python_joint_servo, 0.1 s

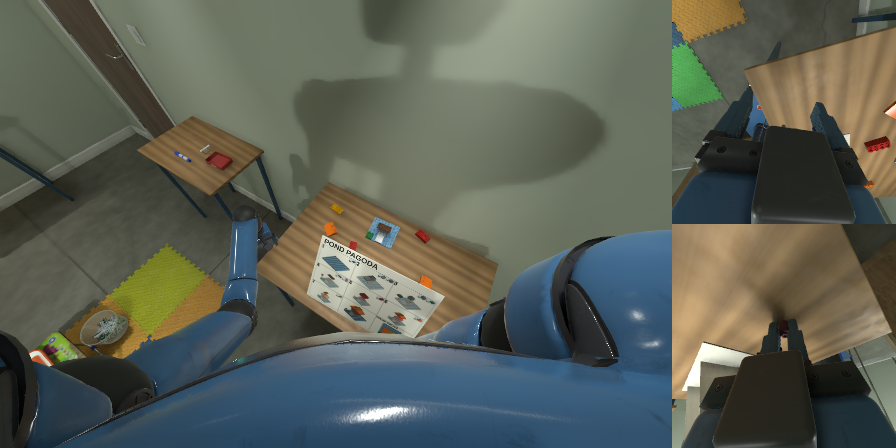R joints 79 -10 89 0 -97 -1, 118 -421 784, -6 30 -95, -98 -20 0, 14. L joints 1 17 77 0 -94 23, 538 219 877, -1 0 -100, 41 -91 0, 84. Torso joints 792. Base. Camera 98 -10 1704, 52 -7 -85, -14 -99 0
right.servo_j([1.383, -0.179, 1.562, -0.006, -1.692, -0.016])
right.gripper.move(0.014)
left.servo_j([0.009, 0.291, 1.336, 0.001, -1.632, 0.408])
left.gripper.move(0.084)
torso.move(0.792)
base.move(0.000, 0.000, 0.000)

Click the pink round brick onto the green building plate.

right.servo_j([1.381, -0.178, 1.605, -0.005, -1.737, -0.014])
right.gripper.move(0.007)
